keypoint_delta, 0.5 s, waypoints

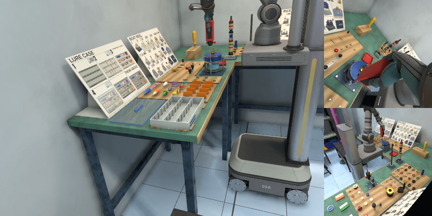R 244 162 1321, 3 100 -1, 39 -1 92, 36, tips 10 13 104, 16 61 105, 3 63 106. Base. Camera 1223, -5 42 91, 99 11 0

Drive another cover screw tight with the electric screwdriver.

R501504500503500514493500486t504538486i501475491m501486495 B500500500
